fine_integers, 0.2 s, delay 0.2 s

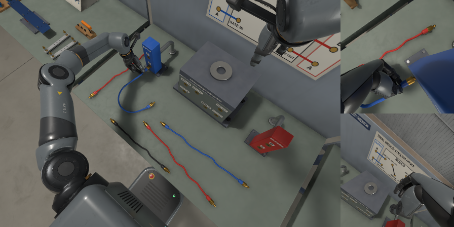R 587 6 555, 0 0 -100, 100 0 0, 30, tips 17 24 124, 26 70 125, 6 70 125, -13 40 67. L 586 476 65, 8 -71 -70, -1 -71 71, 2, tips 16 -37 124, 24 -57 125, 6 -55 126, -13 -40 60. Base. Camera 250 6 871, 27 21 -94, 62 -78 0
58750,586,55468,22215,22192,20,2991,1664,2373,12369,2563,7018,12475,560,7008,12463,-1309,4007,6676,58585,47575,6469,23523,346,1003,232,1618,-3712,12448,2440,-5732,12529,560,-5457,12594,-1324,-4014,5983,0,0,0

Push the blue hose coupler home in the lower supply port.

58527,357,55599,22212,22187,26,3019,1660,2340,12374,2531,7042,12478,560,7028,12470,-1301,4004,6605,60378,47157,6794,23492,305,1158,0,2302,-7830,10239,2237,-3507,11536,560,-3297,11275,-1322,-4110,5784,-14,0,19
